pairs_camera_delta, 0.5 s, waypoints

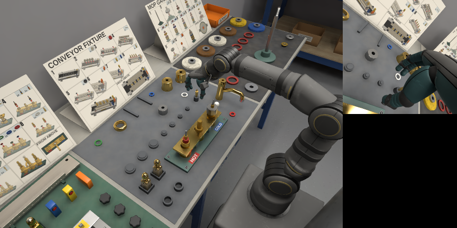R 88 -81 946, 1 70 72, -63 -55 55, 51, tips 13 8 104, 20 71 105, 5 71 105. Base. Camera 779, -1 -69 -72

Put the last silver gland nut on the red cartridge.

position x=-124 y=+39 z=+108 rotation rx=+0.0 ry=-6.5 rz=-6.4 grip=-1 thumb thumb_x=+0 thumb_y=+0 thumb_z=+0 index index_x=+0 index_y=+0 index_z=+0 middle middle_x=+0 middle_y=+0 middle_z=+0 | base forward=+0 left=+0 turn_left=+0.0
